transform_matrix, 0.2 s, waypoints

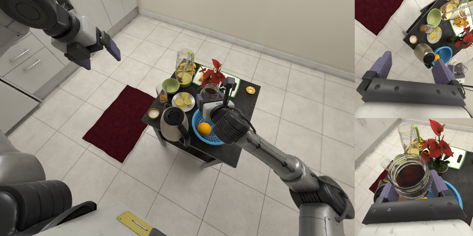R 516 47 267, 70 54 -46, 60 -80 -1, 70. L 401 386 407, 29 -4 -95, 56 -80 21, 94. Camera 213 28 687, 37 19 -91, 46 -89 0
right matrix: 0.375 0.605 0.702 0.516 0.272 -0.796 0.540 0.047 0.886 -0.012 -0.463 0.267; gripper: 0.070
left matrix: 0.772 0.563 0.294 0.401 0.599 -0.799 -0.043 0.386 0.211 0.209 -0.955 0.407; gripper: 0.094

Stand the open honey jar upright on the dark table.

right matrix: 0.374 0.577 0.726 0.536 0.262 -0.817 0.514 -0.004 0.890 -0.002 -0.457 0.258; gripper: 0.060
left matrix: 0.772 0.563 0.294 0.402 0.599 -0.800 -0.042 0.386 0.212 0.208 -0.955 0.407
